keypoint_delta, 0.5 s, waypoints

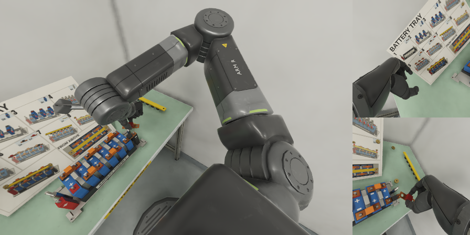R -156 352 280, 0 100 0, -8 0 100, 5, tips 15 31 124, 16 59 125, 7 45 62, -10 43 56, -22 42 51. L -513 318 13, 1 100 0, 64 -1 -77, 24, tips 15 -19 124, 15 -74 125, 6 -43 74, -10 -40 66, -21 -39 59. Base. Head -42 45. Camera 530, 3 74 67, 100 -5 0

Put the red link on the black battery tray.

R397514358510500509488500489t502517495i503483494m500500500r500500500l500500500 L500500500497499503503499496t500499500i500500500m500500500r500500499l500500500 B500500500 E501500
